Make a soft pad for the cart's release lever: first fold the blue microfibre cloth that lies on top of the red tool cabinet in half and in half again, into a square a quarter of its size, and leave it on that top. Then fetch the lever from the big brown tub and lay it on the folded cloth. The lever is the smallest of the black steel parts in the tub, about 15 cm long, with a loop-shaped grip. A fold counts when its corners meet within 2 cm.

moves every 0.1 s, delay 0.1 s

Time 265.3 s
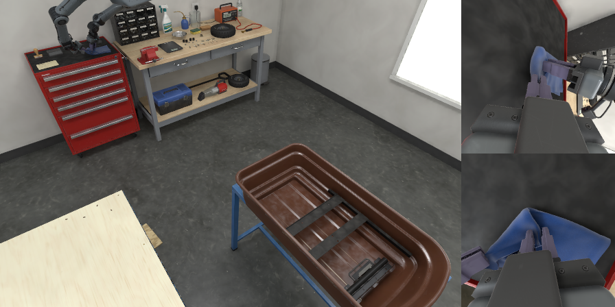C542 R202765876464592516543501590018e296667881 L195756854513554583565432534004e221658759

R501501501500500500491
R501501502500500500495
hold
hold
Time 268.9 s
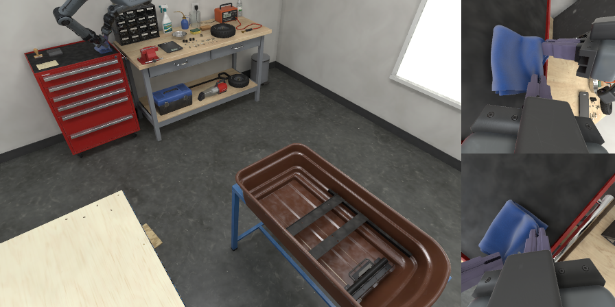C542 R224757898459591504509500600005e323671916 L231754877503560580571442541004e223661766

hold
hold
hold
R499499501 L502497500501500498500
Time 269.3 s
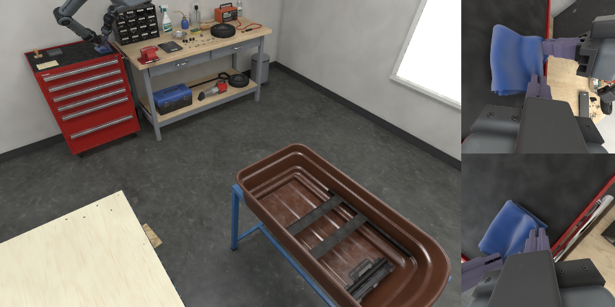C542 R224757898459591504509500600005e323670916 L231754878503560580571442541004e223661766

L504495501502500496500
R499500501 L506497503502500496500
R499502502 L508500505
R498503502 L506503504501500499500
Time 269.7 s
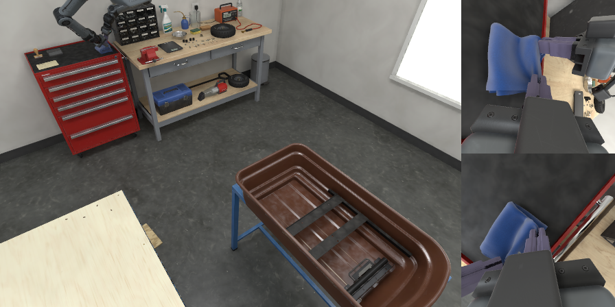C542 R224757898459591504509500600005e323670916 L233753879506558581568438539004e223662766

R498502501 L502505501
hold
R499501501
hold
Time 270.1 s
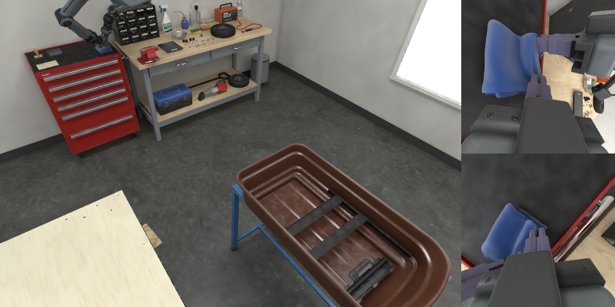C542 R223758899459591504509500600005e322670915 L234754879506557582568437539004e225663767

hold
R499501500 L500503499497500503500
R499503500e497498501 L499506498494499508500
R500504500 L499507498491499512500e496494510
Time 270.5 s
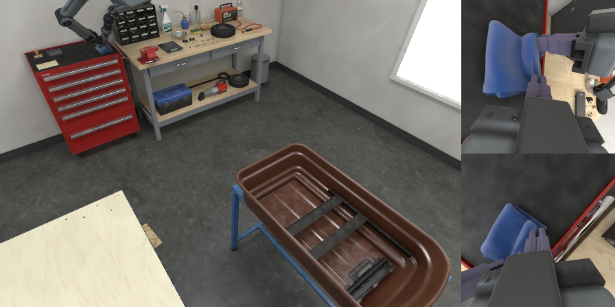C542 R223758899459591503509500600005e322670915 L234755879503560580570441541004e225663767

R500505501 L499508498489499514500
R500506501 L499508498488499514500
R500505499 L499508498488499514500
R499504500 L499508498488499515500
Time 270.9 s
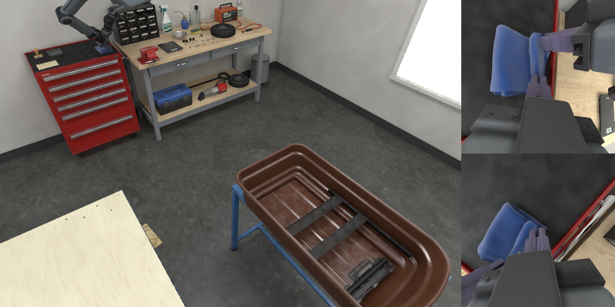C542 R223761899459591504509500600005e321670915 L233759879489571570578463550004e224661772

R500505500 L499507499489499515500e504499519
R500504500 L499506499490499513500e504500518
R500503500 L499505499492499510500e504501514
L499503499495499506500
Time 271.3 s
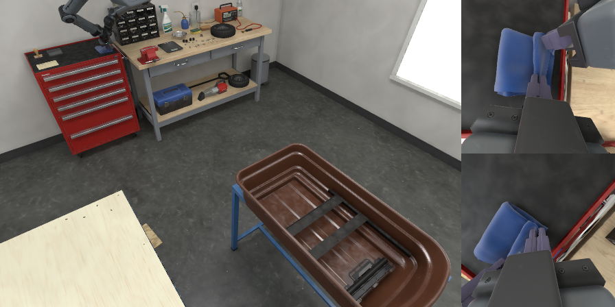C542 R223762898459591504509500600005e321671914 L233761879475577559583485554004e225662780

hold
hold
R500500501500500500510 L500501499500500500510
R500501502500500500516 L500501499500500500517
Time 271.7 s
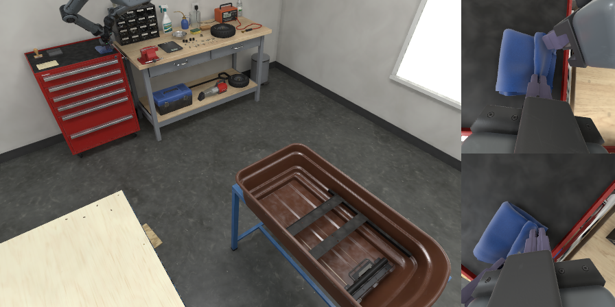C542 R223762898459591504509500600005e321671914 L233762878470578556583492556004e226662782

R500501503 L500502499
R500500504500499500525 L500502499499500500526
R500500504
R500500504500500500500 L499500501500500500508
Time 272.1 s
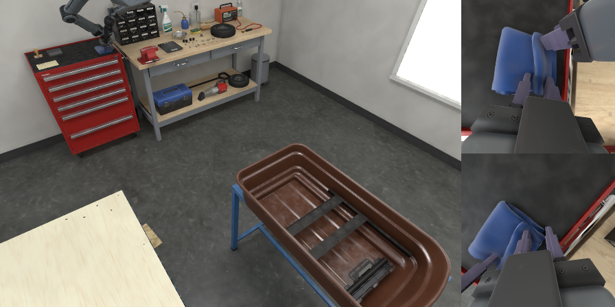C542 R223763900459591503509500600030e321671914 L233763878470578555583492556030e226662782

R501501503
R501501503 L499501500
hold
R500500502
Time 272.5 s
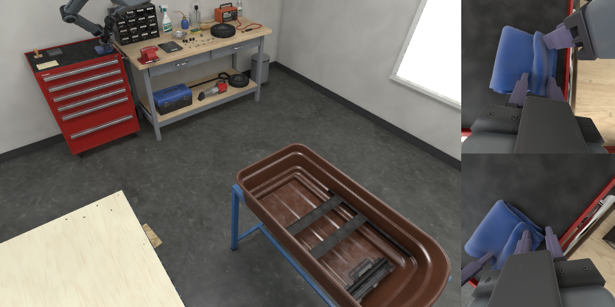C542 R223763901459591503509500600030e321670915 L232763878470578555583492556038e226662782

hold
hold
hold
L500501500499500503500
L501501500497500506500
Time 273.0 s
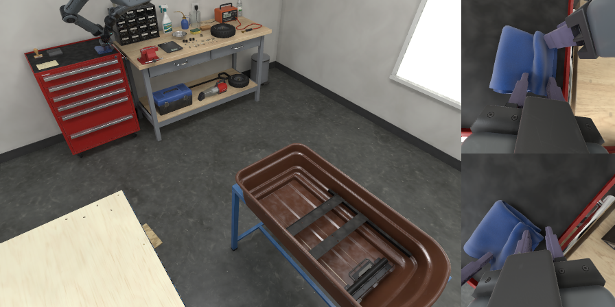C542 R223763902459591503509500600030e321670915 L232763878470578555583492556038e226662782

L501501500496500506500
L500501500496500506505
L500501500
L500501500499500501500
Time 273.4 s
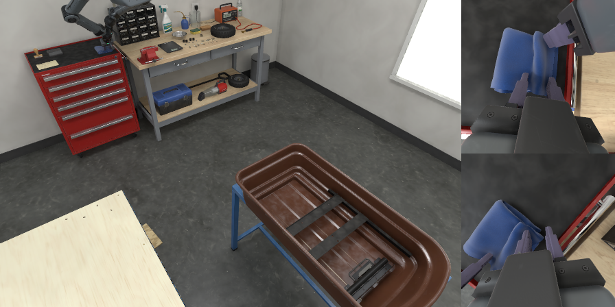C542 R223763902459591503509500600030e321670915 L233763878464578551583502556038e228663785

L499501499
L499501499500500500506
hold
L498500499
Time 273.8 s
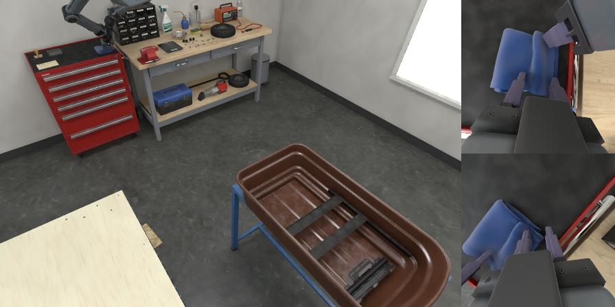C542 R223763902459591503509500600030e321670915 L233763878463578551583503556049e228663785

L498500499
L498500498
hold
L499500500
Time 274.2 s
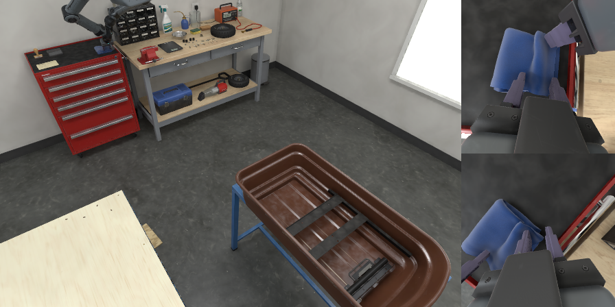C542 R223763902459591503509500600030e321670915 L232763877463578551583503556049e227663784

hold
hold
hold
R500502500 L500500500
R500504500
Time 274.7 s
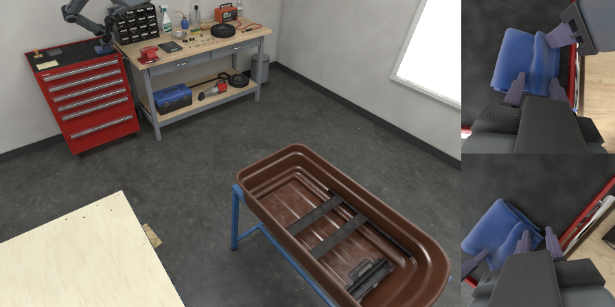C542 R223763902459591503509500600030e321670915 L232763877463578551583503556049e227663784

R500504499
R500503500
L499499499
L497500498
